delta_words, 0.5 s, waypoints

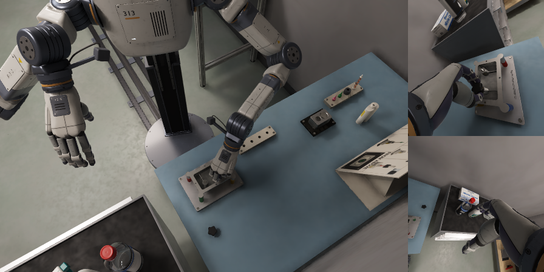R -288 605 323, 0 100 0, 15 0 -99, 96, tips 15 -12 123, 21 106 124, 4 106 125, -13 107 122, -28 104 102. L 21 1048 413, 1 100 0, 53 0 85, 24, tips 16 -28 124, 24 -67 125, 5 -67 125, -11 -42 56, -22 -42 51. Base. Camera 1156, -3 88 47, 100 4 0

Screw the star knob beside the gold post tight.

R near 1 tipaway 0 L near 2 cw 45 close 15t501479493i499510497m501509497r500500500l500500500 B500500500
